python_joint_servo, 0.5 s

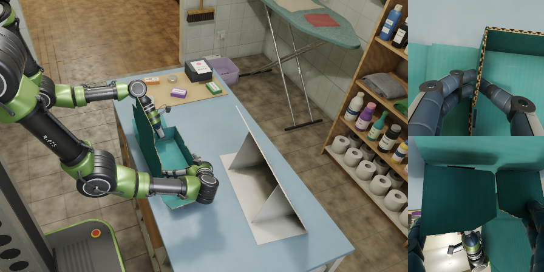R joints 12 16 55 72 -73 148, 524 -105 67, -30 83 -47, -94 -34 2, 126, tips 0 -75 146, 12 77 146, -12 72 148. L joints -7 -1 90 40 -70 82, 525 107 36, 32 0 -95, 0 -100 0, 0, tips 0 6 144, 12 -6 145, -12 -8 146. Torso joints 745. Base. Camera 204 -879 1025, 34 64 -69, 91 -42 6
right.servo_j([0.206, 0.285, 0.962, 1.262, -1.267, 2.588])
right.gripper.move(0.126)
right.move_thumb(0.000, -0.075, 0.146)
right.move_index(0.012, 0.077, 0.146)
right.move_middle(-0.012, 0.072, 0.148)
left.servo_j([-0.114, -0.013, 1.565, 0.706, -1.228, 1.436])
left.gripper.move(0.000)
left.move_thumb(0.000, 0.006, 0.144)
left.move_index(0.012, -0.006, 0.145)
left.move_middle(-0.012, -0.008, 0.146)
torso.move(0.745)
base.move(0.000, 0.000, 0.000)

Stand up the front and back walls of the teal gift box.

right.servo_j([0.197, 0.323, 0.887, 1.282, -1.302, 2.491])
right.gripper.move(0.118)
right.move_index(0.012, 0.069, 0.148)
right.move_middle(-0.012, 0.068, 0.149)
left.servo_j([-0.116, -0.007, 1.551, 0.705, -1.235, 1.441])
left.move_thumb(0.000, -0.008, 0.137)
left.move_index(0.012, 0.006, 0.140)
left.move_middle(-0.012, 0.006, 0.139)
